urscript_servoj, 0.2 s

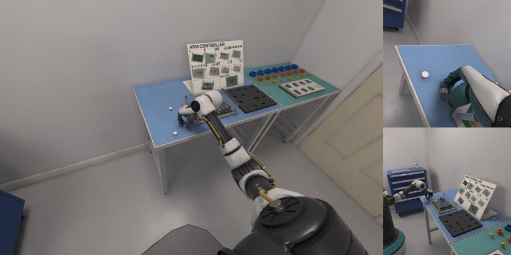R joints 29 35 96 47 -80 -17, 559 -376 19, 0 0 -100, 92 38 0, 10, tips 15 34 124, 24 58 125, 6 59 125, -10 40 59, -21 39 54. Torso joints 221. Base. Head -36 40. Camera 135 -54 574, 51 -45 -73, -58 -81 9
servoj([0.5084, 0.6026, 1.6805, 0.8220, -1.3971, -0.2956])
rq_move(229)
set_thumb([0.015, 0.034, 0.124])
set_index([0.024, 0.058, 0.125])
set_middle([0.006, 0.059, 0.125])
set_ring([-0.010, 0.040, 0.059])
set_little([-0.021, 0.039, 0.054])
set_torso([0.221])
set_base([0.000, 0.000, 0.0000])
set_head([-0.6266, 0.6966])

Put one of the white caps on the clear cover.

servoj([0.5148, 0.6036, 1.6851, 0.8225, -1.4063, -0.2907])
rq_move(255)
set_thumb([0.018, 0.055, 0.116])
set_index([0.022, 0.049, 0.121])
set_middle([0.006, 0.049, 0.121])
set_ring([-0.010, 0.041, 0.057])
set_little([-0.021, 0.040, 0.053])
